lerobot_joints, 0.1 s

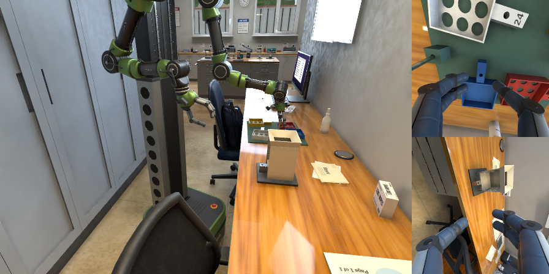R joints -3 -46 140 0 -85 -11, 301 -193 268, 74 16 -66, 63 18 75, 42, tips 0 -30 145, 12 29 147, -12 29 147. L joints 15 4 76 -39 -80 -71, 478 394 81, 18 2 -98, -39 92 -5, 42, tips 0 30 145, 12 -29 146, -12 -29 146. Torso joints 798. Base. Camera 774 -977 600, -48 78 -41, 86 52 -1
{"right_j1.pos": -2.7, "right_j2.pos": -46.0, "right_j3.pos": 139.9, "right_j4.pos": -0.1, "right_j5.pos": -84.8, "right_j6.pos": -11.3, "right_grip.pos": 33, "right_thumb_x.pos": 0.0, "right_thumb_y.pos": -30.3, "right_thumb_z.pos": 145.2, "right_index_x.pos": 11.5, "right_index_y.pos": 29.0, "right_index_z.pos": 146.7, "right_middle_x.pos": -11.5, "right_middle_y.pos": 29.0, "right_middle_z.pos": 146.7, "left_j1.pos": 15.0, "left_j2.pos": 4.5, "left_j3.pos": 75.8, "left_j4.pos": -38.9, "left_j5.pos": -79.5, "left_j6.pos": -70.8, "left_grip.pos": 33, "left_thumb_x.pos": 0.0, "left_thumb_y.pos": 29.8, "left_thumb_z.pos": 145.2, "left_index_x.pos": 11.5, "left_index_y.pos": -28.9, "left_index_z.pos": 146.4, "left_middle_x.pos": -11.5, "left_middle_y.pos": -28.9, "left_middle_z.pos": 146.4, "t1.pos": 798.4, "forward.pos": 0.0, "left.pos": 0.0, "turn_left.pos": 0.0}

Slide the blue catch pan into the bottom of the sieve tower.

{"right_j1.pos": -2.7, "right_j2.pos": -46.0, "right_j3.pos": 139.8, "right_j4.pos": 0.0, "right_j5.pos": -84.8, "right_j6.pos": -11.2, "right_grip.pos": 34, "right_thumb_x.pos": 0.0, "right_thumb_y.pos": -30.3, "right_thumb_z.pos": 146.0, "right_index_x.pos": 11.5, "right_index_y.pos": 29.5, "right_index_z.pos": 146.5, "right_middle_x.pos": -11.5, "right_middle_y.pos": 29.5, "right_middle_z.pos": 146.5, "left_j1.pos": 15.0, "left_j2.pos": 5.1, "left_j3.pos": 73.2, "left_j4.pos": -39.1, "left_j5.pos": -78.0, "left_j6.pos": -69.5, "left_grip.pos": 33, "left_thumb_x.pos": 0.0, "left_thumb_y.pos": 30.3, "left_thumb_z.pos": 146.0, "left_index_x.pos": 11.5, "left_index_y.pos": -28.5, "left_index_z.pos": 146.5, "left_middle_x.pos": -11.5, "left_middle_y.pos": -28.5, "left_middle_z.pos": 146.5, "t1.pos": 798.3, "forward.pos": 0.0, "left.pos": 0.0, "turn_left.pos": 0.0}
